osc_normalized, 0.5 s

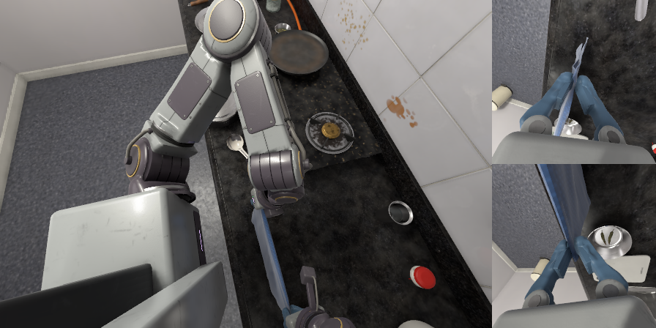R 234 -120 230, -20 -1 -98, 98 2 -20, 2. L 229 129 230, -20 0 -98, 98 1 -20, 2. Base. Camera 173 54 740, 8 35 -93, 97 -23 0

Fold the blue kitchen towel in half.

[-0.068, -0.002, -0.020, 0.000, 0.000, 0.000, 1.00, -0.076, -0.004, -0.020, 0.000, 0.000, 0.000, 0.94, 0.000, 0.000, 0.000]
